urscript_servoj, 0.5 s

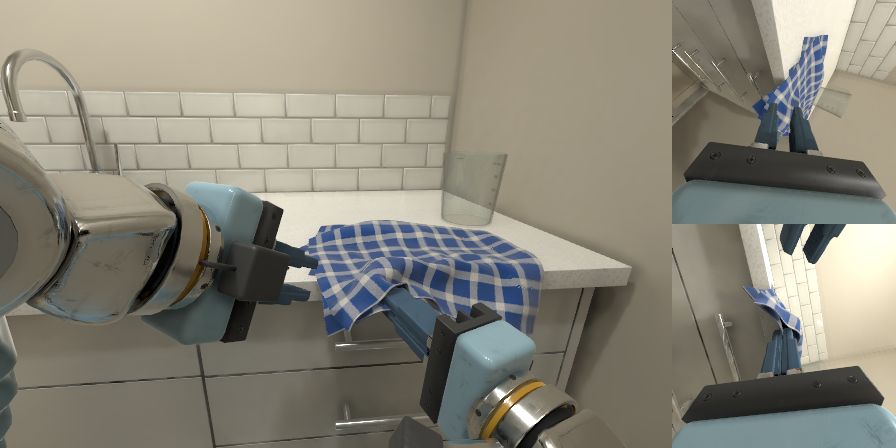R joints -31 38 71 100 -21 -6 80, 68 356 916, -33 94 8, 3 -8 100, 2. L joints 14 -67 21 85 -44 105 -73, -37 350 957, 50 71 -50, 29 41 87, 20. Torso joints 137. Camera -22 94 1087, 9 95 -29, 100 -9 0
servoj([-0.5339, 0.6690, 1.2348, 1.7447, -0.3675, -0.1037, 1.3905]) # right
rq_move(250) # right
servoj([0.2377, -1.1654, 0.3690, 1.4864, -0.7647, 1.8276, -1.2812]) # left
rq_move(200) # left
set_torso([0.137])

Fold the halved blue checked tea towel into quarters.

servoj([-0.5337, 0.6684, 1.2347, 1.7456, -0.3673, -0.1034, 1.3907]) # right
rq_move(255) # right
servoj([0.2614, -1.1408, 0.3535, 1.4481, -0.7782, 1.8355, -1.2991]) # left
rq_move(216) # left
